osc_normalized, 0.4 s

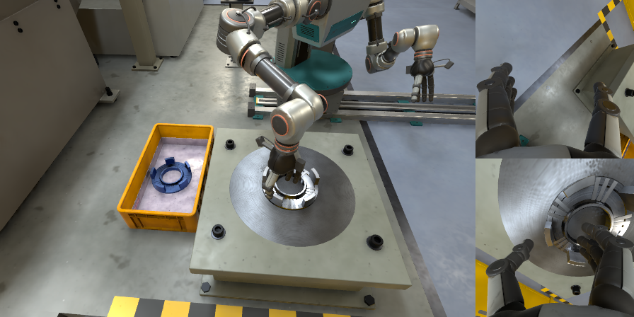R 424 -765 326, 3 -4 -100, -8 100 -5, 72, tips 0 -45 145, 23 50 146, 0 45 147, -23 51 147. L 534 -27 326, 46 -38 -80, -9 -92 38, 126, tips 0 76 145, 23 -74 147, 0 -74 147, -23 -74 147. Base. Camera 671 -1159 931, -50 46 -74, 69 72 -1

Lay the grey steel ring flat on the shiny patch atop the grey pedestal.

[-0.010, 0.027, 0.164, -0.124, -0.089, 0.003, -0.21, 0.000, 0.000, 0.000, 0.000, -0.024, 0.000, 0.000, 0.000, 0.000, 0.000, -0.030, 0.000, 0.000, 0.000, 0.000, 0.000, 0.000, 0.000, -1.00, 0.000, 0.000, 0.000, 0.000, 0.000, 0.000, 0.000, 0.000, 0.000, 0.000, 0.000, 0.000, 0.000, 0.000, 0.000]
